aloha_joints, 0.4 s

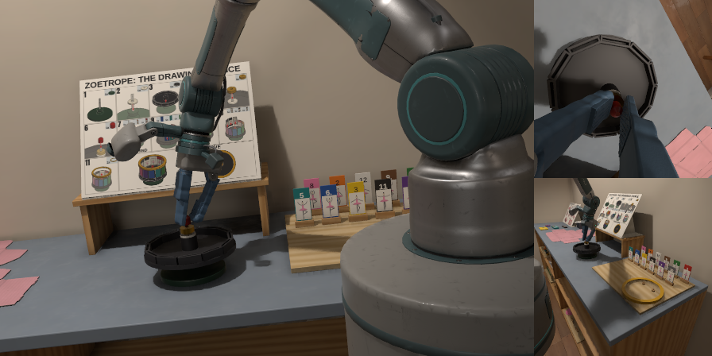R joints -38 48 89 25 43 -9, 477 445 864, -14 25 -96, -47 83 29, 15. Torso joints 179. Base. Camera -696 223 1213, 97 4 -23, 1 -99 -11
[-0.670, 0.832, 1.555, 0.437, 0.753, -0.163, 0.16, 0.179, 0.000, 0.000, 0.000]

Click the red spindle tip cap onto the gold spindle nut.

[-0.669, 0.848, 1.548, 0.439, 0.746, -0.167, 0.11, 0.179, 0.000, 0.000, 0.000]
